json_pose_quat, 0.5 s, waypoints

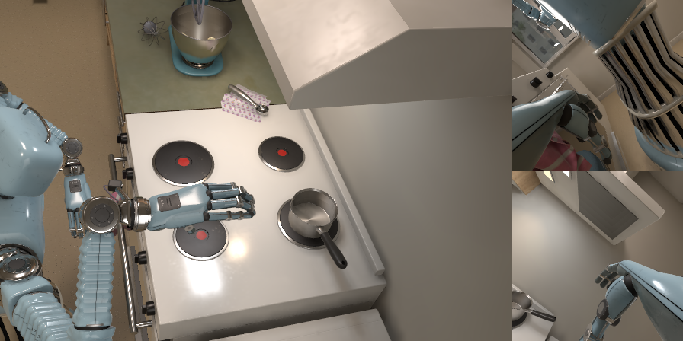R 518 -231 1302, 53 0 -85, 85 0 53, 108, tips 16 23 126, 25 155 127, 7 155 127, -11 156 122, -28 156 103. L 213 230 688, 0 -5 -100, -5 100 -5, 70, tips 16 -46 128, 25 -132 127, 7 -132 127, -11 -133 122, -28 -136 106. Camera 283 -840 2183, 29 60 -74, 95 -26 16
{"right": {"position": [0.518, -0.231, 1.302], "rotation": [0.197, 0.679, 0.681, 0.193], "gripper": 0.108, "thumb": [0.016, 0.023, 0.126], "index": [0.025, 0.155, 0.127], "middle": [0.007, 0.155, 0.127], "ring": [-0.011, 0.156, 0.122], "little": [-0.028, 0.156, 0.103]}, "left": {"position": [0.213, 0.230, 0.688], "rotation": [0.002, -0.027, 0.999, -0.027], "gripper": 0.070, "thumb": [0.016, -0.046, 0.128], "index": [0.025, -0.132, 0.127], "middle": [0.007, -0.132, 0.127], "ring": [-0.011, -0.133, 0.122], "little": [-0.028, -0.136, 0.106]}}

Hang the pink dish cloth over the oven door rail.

{"right": {"position": [0.518, -0.231, 1.301]}, "left": {"position": [0.196, 0.284, 0.757], "rotation": [0.000, -0.026, 0.999, -0.027], "little": [-0.028, -0.135, 0.106]}}
